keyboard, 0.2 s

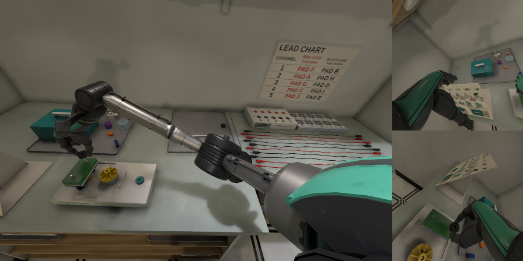R -333 363 309, 0 100 -1, -100 0 1, 13, tips 15 25 124, 15 63 125, 7 44 66, -10 42 59, -21 41 53. L -518 58 229, 0 100 0, 51 0 -86, 96, tips 15 12 123, 21 -106 124, 4 -106 125, -13 -107 122, -28 -104 102. Base. Head -31 33. Camera 1308, 4 63 77, 100 -6 0

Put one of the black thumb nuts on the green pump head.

R> a2 f1 w1 x13
